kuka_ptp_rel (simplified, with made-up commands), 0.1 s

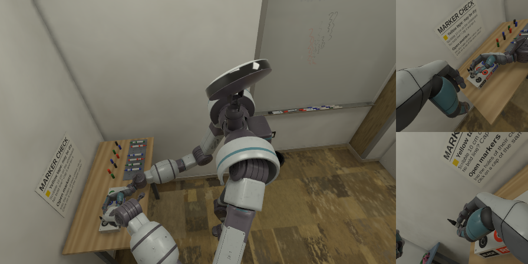R joints 22 8 -23 80 99 -29 3, 703 108 926, 5 100 -1, 100 -5 1, 10, tips 21 47 153, 34 78 155, 9 78 155. L joints 36 53 -31 124 47 -77 28, 581 227 1045, 0 0 -100, -94 34 0, 40, tips 21 -28 153, 34 -88 154, 9 -88 154. Torso joints 567. Base. Camera 189 689 2056, -1 -72 -69, -100 6 -5

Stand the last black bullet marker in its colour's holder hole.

R: PTP_REL {A1 0.27, A2 0.86, A3 -1.31, A4 0.27, A5 -0.29, A6 1.07, A7 1.66}
R: GRIP(0.0)
L: PTP_REL {A1 -0.07, A2 -0.04, A3 -0.08, A4 -0.06, A5 -0.04, A6 0.02, A7 -0.01}
L: GRIP(39.9)
